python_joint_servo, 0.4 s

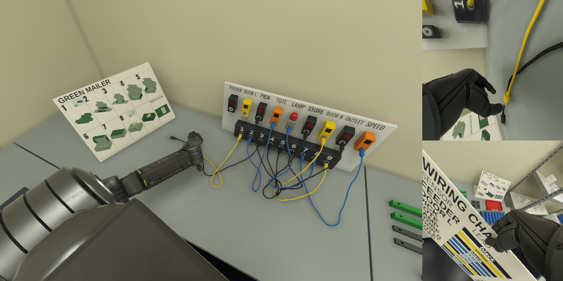R joints 5 126 -26 41 137 -81 -21, 288 -726 1403, -16 11 -98, 83 -52 -19, 0, tips 13 33 104, 18 43 105, 3 43 104, -11 41 102, -23 42 91. L joints 3 37 -18 88 -22 -56 20, 496 459 888, 3 74 -67, -100 1 -3, 14, tips 12 -21 104, 13 -57 106, 6 -37 62, -8 -34 55, -18 -33 50. Torso joints 872. Base. Head 37 49. Camera 115 45 1539, 52 40 -75, 60 -80 0
right.servo_j([0.084, 2.196, -0.448, 0.711, 2.399, -1.416, -0.371])
right.gripper.move(0.000)
right.move_thumb(0.013, 0.033, 0.104)
right.move_index(0.018, 0.043, 0.105)
right.move_middle(0.003, 0.043, 0.104)
right.move_ring(-0.011, 0.041, 0.102)
right.move_little(-0.023, 0.042, 0.091)
left.servo_j([0.056, 0.642, -0.309, 1.533, -0.387, -0.984, 0.348])
left.gripper.move(0.014)
left.move_thumb(0.012, -0.021, 0.104)
left.move_index(0.013, -0.057, 0.106)
left.move_middle(0.006, -0.037, 0.062)
left.move_ring(-0.008, -0.034, 0.055)
left.move_little(-0.018, -0.033, 0.050)
torso.move(0.872)
base.move(0.000, 0.000, 0.000)
head.move(0.649, 0.850)

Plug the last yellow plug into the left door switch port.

right.servo_j([0.085, 2.197, -0.448, 0.711, 2.399, -1.417, -0.370])
right.move_thumb(0.015, 0.064, 0.088)
right.move_index(0.015, 0.021, 0.092)
right.move_middle(0.004, 0.038, 0.101)
right.move_ring(-0.009, 0.035, 0.099)
left.servo_j([0.077, 0.599, -0.319, 1.418, -0.451, -0.919, 0.401])
left.move_little(-0.017, -0.033, 0.049)
